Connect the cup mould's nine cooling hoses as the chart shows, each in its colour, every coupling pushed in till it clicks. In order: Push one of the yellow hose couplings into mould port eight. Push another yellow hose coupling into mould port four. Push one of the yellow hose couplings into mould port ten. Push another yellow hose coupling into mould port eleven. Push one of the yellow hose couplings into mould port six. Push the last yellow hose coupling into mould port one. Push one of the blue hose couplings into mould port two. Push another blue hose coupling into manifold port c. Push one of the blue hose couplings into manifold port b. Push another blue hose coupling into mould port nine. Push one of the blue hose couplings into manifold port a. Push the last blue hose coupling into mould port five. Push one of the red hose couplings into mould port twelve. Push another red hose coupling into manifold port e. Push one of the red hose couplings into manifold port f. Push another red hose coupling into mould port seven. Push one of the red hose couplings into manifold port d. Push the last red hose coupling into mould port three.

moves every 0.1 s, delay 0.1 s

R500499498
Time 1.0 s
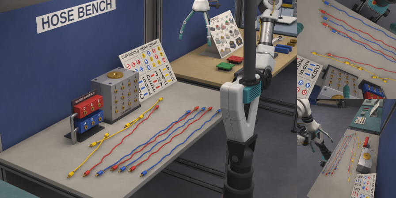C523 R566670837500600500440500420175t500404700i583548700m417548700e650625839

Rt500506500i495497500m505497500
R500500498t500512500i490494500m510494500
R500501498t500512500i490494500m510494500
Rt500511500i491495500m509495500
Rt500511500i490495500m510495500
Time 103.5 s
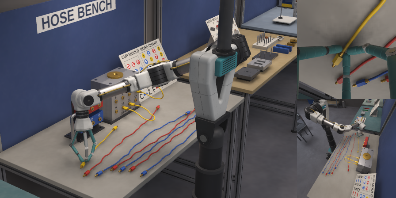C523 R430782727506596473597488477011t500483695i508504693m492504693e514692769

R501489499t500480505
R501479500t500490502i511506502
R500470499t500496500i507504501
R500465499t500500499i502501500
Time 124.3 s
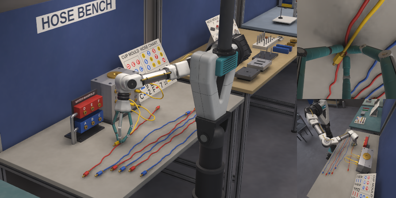C523 R468781776494596473579488440011t500486700i505503700m487508699e561695812

hold
Rt500501500i494496499
Rt500508497i490494495m508495497
Rt500520493i476486487m522487491
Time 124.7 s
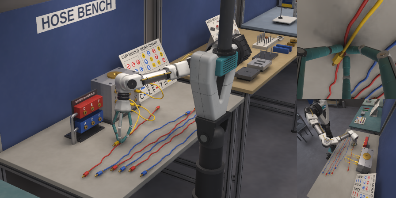C523 R468781776494596473579488440010t500486700i503502701m487508699e561695812

Rt500522491i473484484m524486489
Rt500518493i477486488m515491493
Rt500519493i475485487m514491494
Rt500520492i474484486m516490493
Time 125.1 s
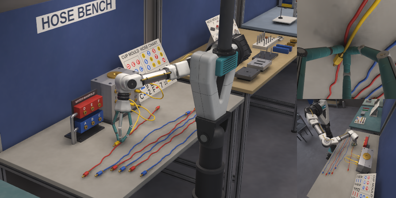C523 R468781776494596473579488440000t500488699i502502699m496503695e561695812

R501496499t500521492i473484485m516490492e500495503
R501492499
R501487499
R500484499
R500484498
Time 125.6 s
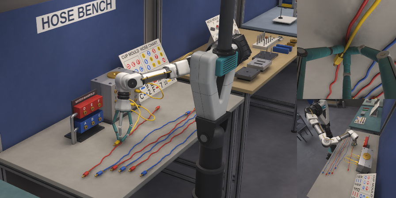C523 R468779776494596473579488440000t500488699i502502699m497503695e561693813

R500486499
R500490499
hold
hold
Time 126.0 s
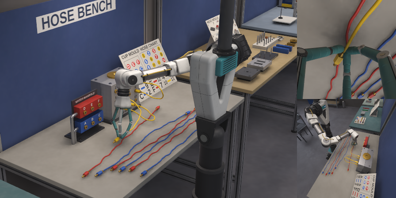C523 R468775776494596473579488440000t500488699i502502699m497503695e561692814

hold
hold
R501487499500501500500
R501475500500502500500
R504462506501508500500
